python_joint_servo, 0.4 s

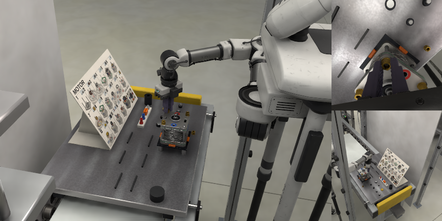R joints 103 108 -86 123 -73 83 64, 547 -251 156, 0 0 -100, -70 -71 0, 14. Torso joints 684. Base. Camera 452 970 965, 7 -83 -56, -99 -11 3
arm.servo_j([1.792, 1.883, -1.510, 2.143, -1.270, 1.456, 1.118])
arm.gripper.move(0.014)
torso.move(0.684)
base.move(0.000, 0.000, 0.000)

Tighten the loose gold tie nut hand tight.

arm.servo_j([1.795, 1.907, -1.524, 2.140, -1.258, 1.427, 2.073])
arm.gripper.move(0.000)
torso.move(0.683)
